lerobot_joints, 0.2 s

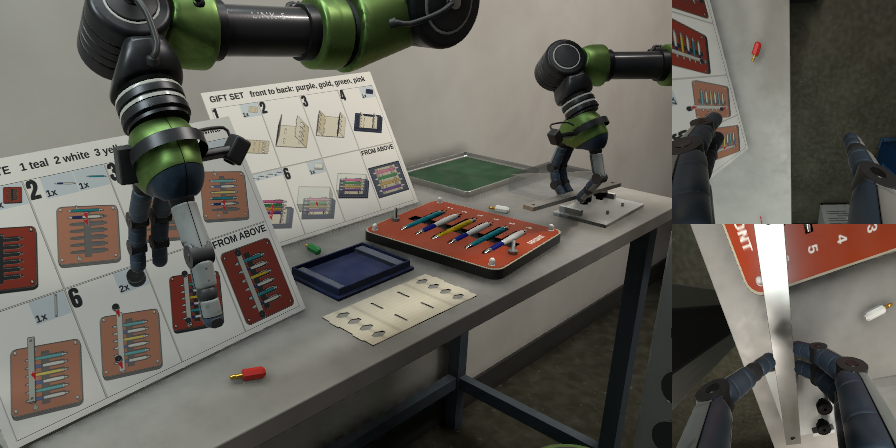R joints -49 -22 113 34 -110 62, 172 -31 75, 3 0 -100, 99 -13 3, 16, tips 0 -17 145, 12 17 147, -12 17 146. L joints 80 38 56 -40 -95 -90, 120 828 187, 0 0 -100, -99 13 0, 126, tips 0 75 145, 12 -74 147, -12 -74 147. Torso joints 816. Base. Camera -395 1100 449, 69 -64 -34, -68 -73 -1
{"right_j1.pos": -49.0, "right_j2.pos": -22.3, "right_j3.pos": 112.5, "right_j4.pos": 33.5, "right_j5.pos": -109.8, "right_j6.pos": 62.2, "right_grip.pos": 13, "right_thumb_x.pos": 0.0, "right_thumb_y.pos": -16.9, "right_thumb_z.pos": 144.8, "right_index_x.pos": 11.5, "right_index_y.pos": 16.5, "right_index_z.pos": 146.8, "right_middle_x.pos": -11.5, "right_middle_y.pos": 16.8, "right_middle_z.pos": 146.4, "left_j1.pos": 79.6, "left_j2.pos": 38.2, "left_j3.pos": 55.6, "left_j4.pos": -40.1, "left_j5.pos": -94.7, "left_j6.pos": -90.2, "left_grip.pos": 100, "left_thumb_x.pos": 0.0, "left_thumb_y.pos": 75.2, "left_thumb_z.pos": 145.4, "left_index_x.pos": 11.5, "left_index_y.pos": -74.1, "left_index_z.pos": 146.5, "left_middle_x.pos": -11.5, "left_middle_y.pos": -74.1, "left_middle_z.pos": 146.5, "t1.pos": 815.9, "forward.pos": 0.0, "left.pos": 0.0, "turn_left.pos": 0.0}

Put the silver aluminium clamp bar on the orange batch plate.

{"right_j1.pos": -47.4, "right_j2.pos": -18.7, "right_j3.pos": 111.0, "right_j4.pos": 36.0, "right_j5.pos": -105.9, "right_j6.pos": 72.1, "right_grip.pos": 2, "right_thumb_x.pos": 0.0, "right_thumb_y.pos": -0.5, "right_thumb_z.pos": 138.1, "right_index_x.pos": 11.5, "right_index_y.pos": 3.4, "right_index_z.pos": 142.3, "right_middle_x.pos": -11.5, "right_middle_y.pos": 3.8, "right_middle_z.pos": 141.5, "left_j1.pos": 79.6, "left_j2.pos": 38.1, "left_j3.pos": 55.7, "left_j4.pos": -40.1, "left_j5.pos": -94.8, "left_j6.pos": -90.3, "left_grip.pos": 100, "left_thumb_x.pos": 0.0, "left_thumb_y.pos": 75.2, "left_thumb_z.pos": 145.4, "left_index_x.pos": 11.5, "left_index_y.pos": -74.1, "left_index_z.pos": 146.5, "left_middle_x.pos": -11.5, "left_middle_y.pos": -74.1, "left_middle_z.pos": 146.5, "t1.pos": 816.0, "forward.pos": -0.1, "left.pos": 0.0, "turn_left.pos": 0.0}
